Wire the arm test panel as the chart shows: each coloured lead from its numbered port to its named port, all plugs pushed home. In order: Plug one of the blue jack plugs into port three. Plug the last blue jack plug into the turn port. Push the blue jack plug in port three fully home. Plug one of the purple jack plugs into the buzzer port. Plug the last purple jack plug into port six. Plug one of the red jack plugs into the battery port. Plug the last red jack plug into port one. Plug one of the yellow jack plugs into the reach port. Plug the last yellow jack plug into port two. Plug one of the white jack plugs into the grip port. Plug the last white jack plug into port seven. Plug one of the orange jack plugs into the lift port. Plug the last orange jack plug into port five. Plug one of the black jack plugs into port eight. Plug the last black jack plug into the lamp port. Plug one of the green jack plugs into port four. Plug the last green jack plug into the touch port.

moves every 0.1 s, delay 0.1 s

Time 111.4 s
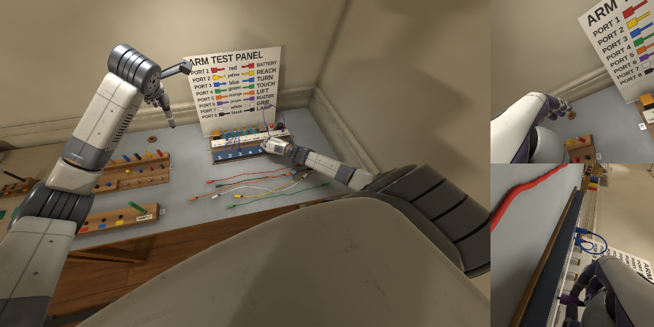C558 R531675392484546587401488489001t516535606i519556608m507545563r490543556l478542551e601613296 L438599358500600500548500412096t515512623i521394624m504394625r487393622l472396602e410587273

R501512500
R501510500
hold
R501507499
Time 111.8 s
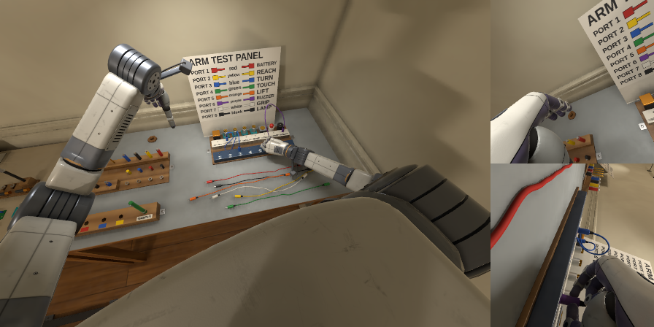C558 R531676393484546588401487489000t515535606i518556609m507545563r490543556l478542551e600613297 L438599358500600500548500412096t515512623i521394624m504394625r487393622l472396602e410587273

R501504499
R501501499
R500498499
hold
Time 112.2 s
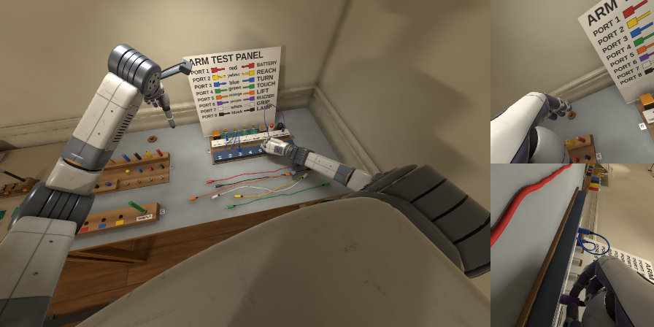C558 R531676392484546587401488489000t516535606i519556609m507545563r490543556l478542551e601612296 L438599358500600500548500412096t515512623i521394624m504394625r487393622l472396602e410587272

hold
hold
R501499497t504521486i505480485m500500501r500500501l500500501
R502498494t503511495i502491493m500499505r500499502
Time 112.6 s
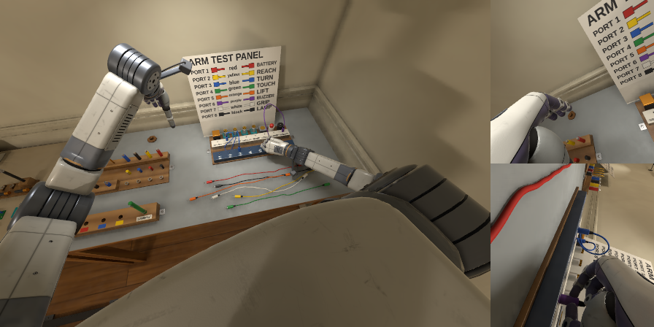C558 R531676392484546587401488489001t516535607i519556609m507545563r490543556l478542551e601612295 L438599358500600500548500412096t515512623i521394624m504394625r487393622l472396602e410587272

R503497490t502499500i500504498m500499509r500499505l500499504
R503495485t501494500i499509499m500499509r500498505l501498505
R503491482t500492500i499509498
R503488483500499500500i499506500r500500502l500500502
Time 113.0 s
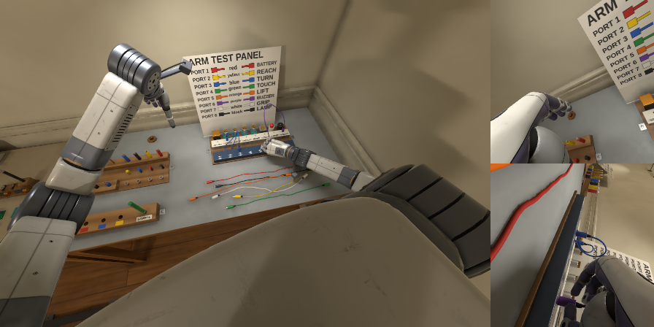C558 R532674387484546587401488489009t518530607i518564607m507543573r490541562l479540556e604612292 L438599358500600500548500412096t515512623i521394624m504394625r487393622l472396602e410587272

R503486485497496498500t500498500m500500501r500500502l500500502
R503484486493491495500
R502483485488485492500r500500502e527441539
R502483485485481489500r500500502l500500501e519432549
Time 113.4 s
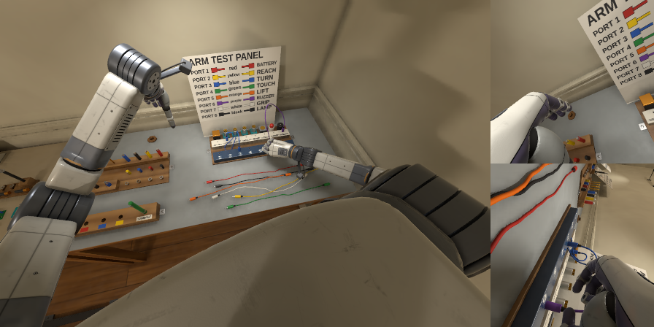C558 R533668380478554581403493479012t518528607i517566607m507543574r490541564l478540558e613598298 L438599358500600500548500412096t515512623i521394624m504394625r487393622l472396602e410587272

R504484486485480488500
R505485488487481488500r500499501
R506486488487481488500r500499501l501499501
R506486486487480487500
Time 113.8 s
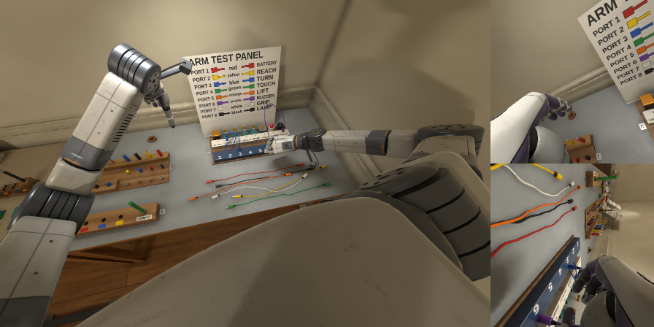C558 R534663374469572563411502454012t518528607i517566607m507543574r490540566l478540559e615576313 L438599358500600500548500412096t515512623i521394624m504394625r487393622l472396602e410587272

R507486483487478485500
R508487482487476483500
R511489483487476481500
R515492486488476480500
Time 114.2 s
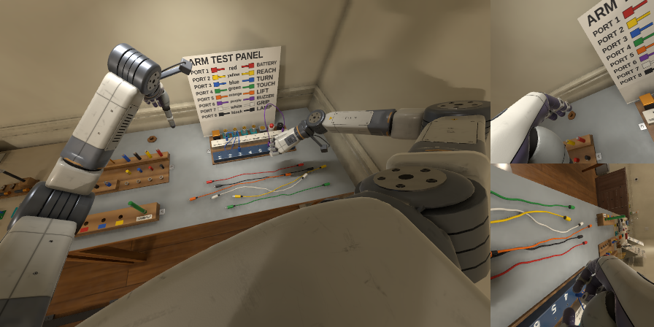C558 R537658367471587541431510429012t518528607i517566607m507543574r490540566l479539560e613569318 L438599358500600500548500412096t515512623i521394624m504394625r487393622l472396602e409587272

R518496488489476480500
R519502492490476479500
R519507495491477479500
R518512497492477478500
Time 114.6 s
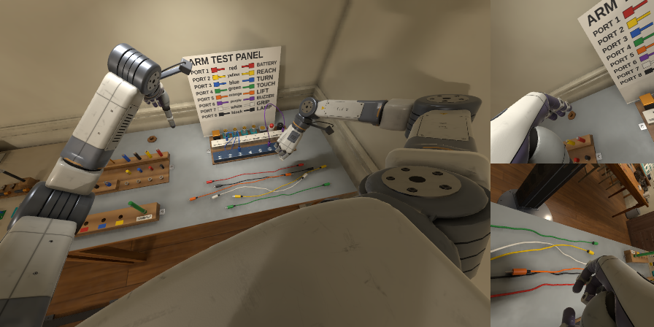C558 R546659362487597522461515409012t518528607i517566607m507543574r490540566l479539560e607571324 L438599358500600500548500412096t515512623i521394624m504394625r487393622l472396602e410587272

R517516498492478477500
R515518499492479476500
R513519500493480475500
R512521500493481474500
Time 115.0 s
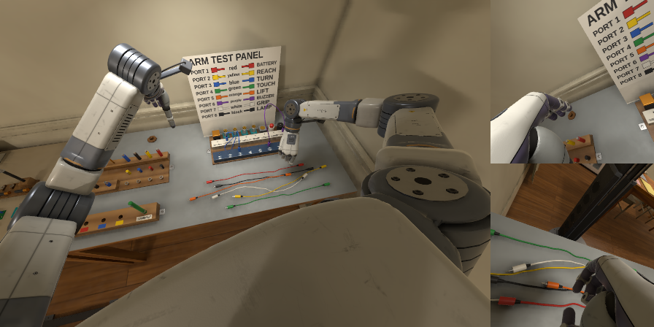C558 R554665361513598512492513401012t518528607i517566607m507543574r490540566l479539560e594576331 L438599358500600500548500412096t515512623i521394624m504394625r487393622l472396602e410587272

R510521500494482474500
R508520500494484476500
R505518500495487479500
R504515500496491483500
